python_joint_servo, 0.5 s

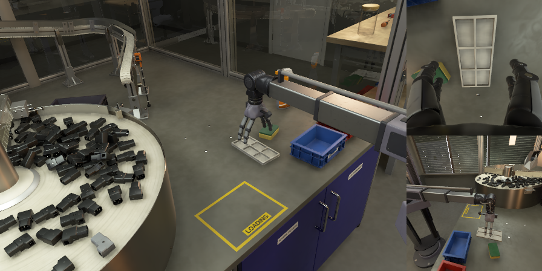R joints -40 189 189 0 -90 -90, 705 553 93, 0 0 -100, -64 77 0, 126, tips 18 -74 147, 18 74 147, -18 74 147, -18 -74 147. Torso joints 709. Camera -461 624 830, 84 11 -53, 8 -99 -9
arm.servo_j([-0.702, 0.189, 0.189, -0.002, -1.570, -1.564])
arm.gripper.move(0.126)
arm.move_thumb(0.018, -0.074, 0.147)
arm.move_index(0.018, 0.074, 0.147)
arm.move_middle(-0.018, 0.074, 0.147)
arm.move_ring(-0.018, -0.074, 0.147)
torso.move(0.709)

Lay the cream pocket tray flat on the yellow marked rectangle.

torso.move(0.665)
